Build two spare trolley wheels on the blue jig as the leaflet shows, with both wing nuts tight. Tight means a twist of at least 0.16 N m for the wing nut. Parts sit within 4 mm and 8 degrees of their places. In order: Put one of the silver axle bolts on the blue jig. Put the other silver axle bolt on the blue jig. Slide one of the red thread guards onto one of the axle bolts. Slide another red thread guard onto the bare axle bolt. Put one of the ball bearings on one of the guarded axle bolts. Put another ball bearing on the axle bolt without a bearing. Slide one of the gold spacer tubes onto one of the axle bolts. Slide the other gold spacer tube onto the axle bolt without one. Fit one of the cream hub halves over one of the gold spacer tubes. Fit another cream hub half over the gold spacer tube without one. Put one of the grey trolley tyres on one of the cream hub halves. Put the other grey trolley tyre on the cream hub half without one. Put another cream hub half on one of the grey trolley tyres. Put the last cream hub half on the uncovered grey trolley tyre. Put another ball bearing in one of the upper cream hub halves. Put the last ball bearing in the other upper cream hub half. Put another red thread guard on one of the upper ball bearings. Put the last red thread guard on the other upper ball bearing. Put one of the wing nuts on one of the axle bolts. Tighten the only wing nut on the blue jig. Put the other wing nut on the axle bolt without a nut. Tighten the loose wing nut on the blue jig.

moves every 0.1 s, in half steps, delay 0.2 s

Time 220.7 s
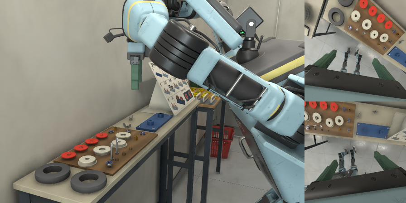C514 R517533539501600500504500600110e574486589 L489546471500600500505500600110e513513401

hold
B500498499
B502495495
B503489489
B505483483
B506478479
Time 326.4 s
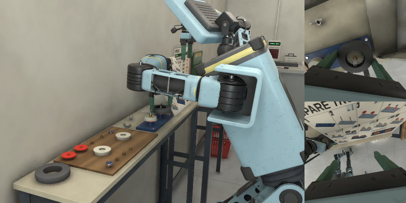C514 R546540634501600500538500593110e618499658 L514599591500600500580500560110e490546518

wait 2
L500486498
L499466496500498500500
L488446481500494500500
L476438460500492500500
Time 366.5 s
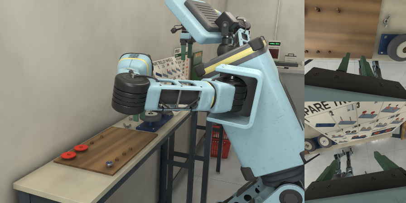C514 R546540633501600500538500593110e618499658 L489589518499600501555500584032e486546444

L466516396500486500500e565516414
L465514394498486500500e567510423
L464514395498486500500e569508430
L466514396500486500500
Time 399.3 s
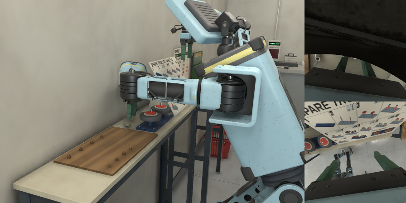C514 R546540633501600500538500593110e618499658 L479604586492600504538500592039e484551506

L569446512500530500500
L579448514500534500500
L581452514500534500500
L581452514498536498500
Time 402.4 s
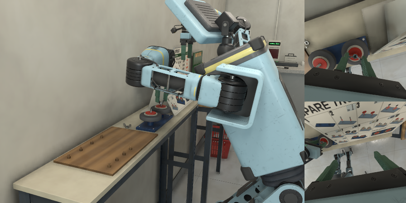C514 R546540633501600500538500593110e618499658 L514588591494600507580500561039e489541516

hold
hold
hold
L500506500497500497500
L500510500493500494500
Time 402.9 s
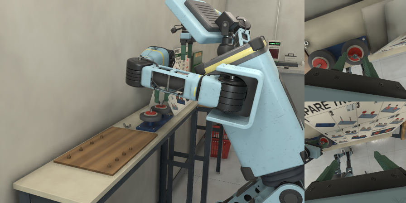C514 R546540633501600500538500593110e618499658 L514588591494600507580500560048e489542516

L500512500490500491500
L500510500492492492500
L500508500495456495500
L500504500498418498500
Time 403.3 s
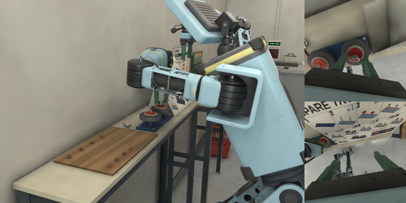C514 R546540634501600500538500593110e618499658 L514590591500600501578500562048e490543518

L500502500500398500500
L500500500500394500500
L500500500500394500500
L500500500500394500500e502486500
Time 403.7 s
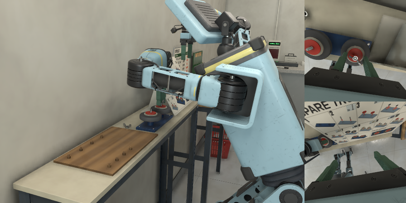C514 R546540633501600500538500593110e618499658 L514591591500600500531500595048e490543518

L500502500500396500500
L500500500500402500500
L500500500500436498500
hold
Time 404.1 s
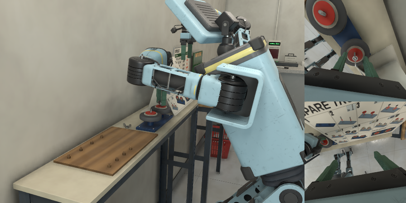C514 R546540633501600500538500593110e618499658 L514591591500600500448500585048e490540518

hold
L500500500500500500460
L500500500500500500460
L500500500500500500460
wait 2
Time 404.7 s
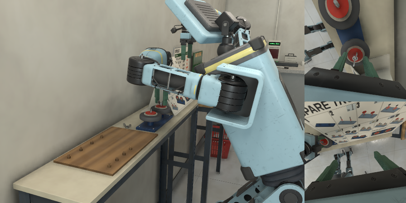C514 R546540633501600500538500593110e618499658 L514591591500600500439500580048e490540517

L500500500500500500462
hold
hold
hold
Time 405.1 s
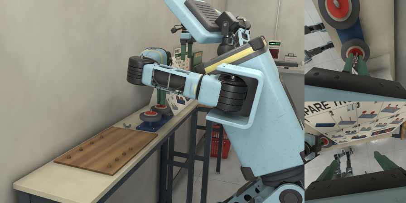C514 R546540633501600500538500593110e618499658 L514591591500600500439500579014e490540517

hold
L500502500500546502500
L500502500500590502500
L500502500500608500500
L500502500500606500500
L500502500500608500500
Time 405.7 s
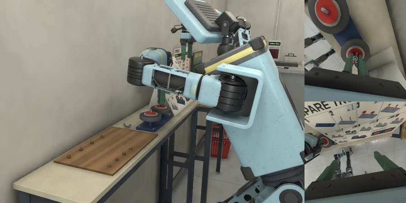C514 R546540633501600500538500593110e618499658 L514591591500600500468500595014e490541518

L500502500500610500500
L500502500500610500500
L500504500500606500500
L500504500500606500500
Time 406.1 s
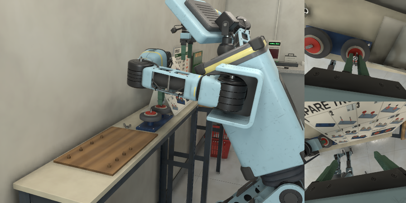C514 R546540633501600500538500593110e618499658 L514591591500600500546500589014e490543518

L500504500500610500500
L500504500500608500500
L500504502500602500534
L500504502500564500500
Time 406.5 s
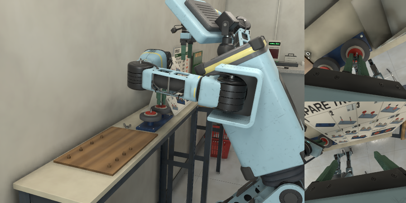C514 R546540633501600500538500593110e618499658 L514591591500600500598500520014e490545518

L500504500500522500500
hold
hold
hold
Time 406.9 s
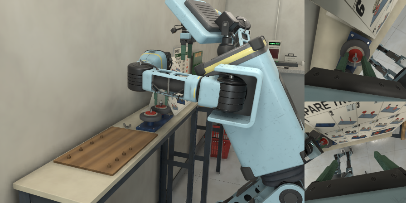C514 R546540634501600500538500593110e618499658 L514592591500600500598500481046e490546518

hold
hold
L500500500500458500500e499490496
L500498500500414500500
L500498500500396500500
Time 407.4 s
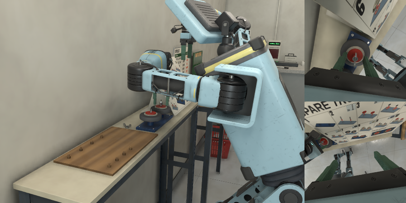C514 R546540634501600500538500593110e618499658 L514592591500600500599500485048e490546518

L500500500500396500500
L500500500500396500500
L500500500500396500500
L500500500500394500500
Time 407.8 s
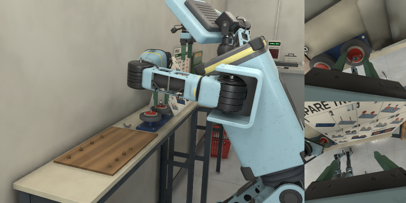C514 R546540633501600500538500593110e618499658 L514591591500600500582500557048e490544518

L500500500500394500500
L500498500500394500500
L500498500500394500500
L500500502500396500500e501484496
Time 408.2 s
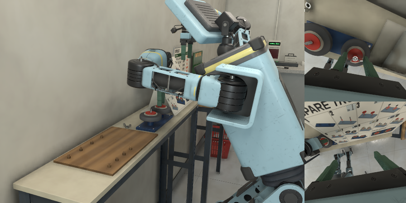C514 R546540633501600500538500593110e618499658 L514591591500600500508500600048e490543518

L500500502500394500500
L502498500500394500500
L502498500500394500500
L500500500500396500500
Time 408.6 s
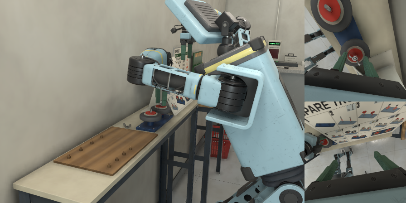C514 R546540634501600500538500593110e618499658 L514591591500600500435500576048e490540518

L498500500500402500468
L500500500500436500500
L500500500502474500500
hold
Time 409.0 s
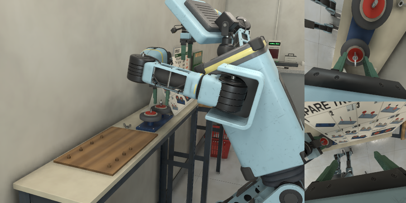C514 R546540633501600500538500593110e618499658 L514591591500600500402500521033e491538518

L500500500500500500500
hold
hold
hold
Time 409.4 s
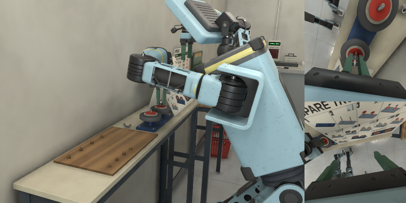C514 R546540633501600500538500593110e618499658 L514591591500600500402500519016e491538518

hold
L500500500500544500500
L500500500500586500500
L500500500500604500500
L500500500500606500500
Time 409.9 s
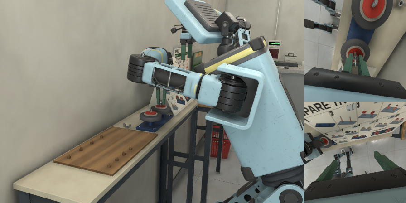C514 R546540633501600500538500593110e618499658 L514591592500600500412500548016e490539518

L500500500500606500500
L500500500500606500500
L500500500500606500500
L500500500500606500500
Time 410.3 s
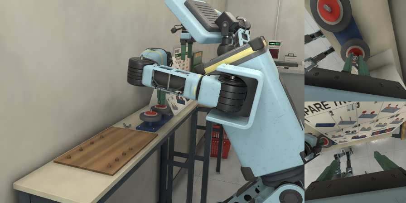C514 R546540633501600500538500593110e618499658 L514591591500600500472500596017e490542518

L500500500500606500500
L498500500500606500500e500500500
L500500500500606500500
L500500500500606500500
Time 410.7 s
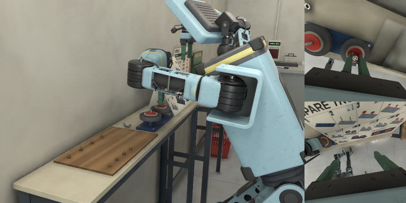C514 R546540633501600500538500593110e618499658 L514591591500600500548500588017e490543518

L500500500500606500500
L500500500500606500500
L500500500500606500500
L500500500500592500531
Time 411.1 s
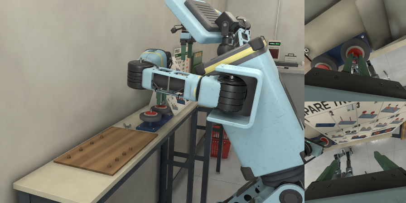C514 R546540633501600500538500593110e618499658 L514591591500600500596500529017e490544518

L500500500500518500500
L500500500500442500500
L500500500500402500500
L500500500500394500500
